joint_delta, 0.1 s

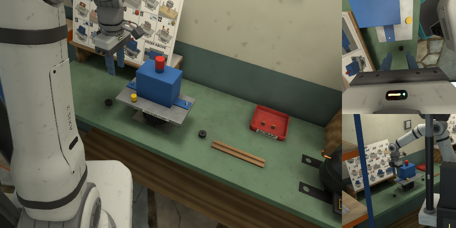R joints -83 13 109 0 58 -68, 119 454 178, 0 0 -100, -49 -87 0, 40. Torso joints 455. Base. Camera 206 -188 648, 11 68 -72, 99 -8 8

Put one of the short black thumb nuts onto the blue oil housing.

R464549530504419533500 B500500500
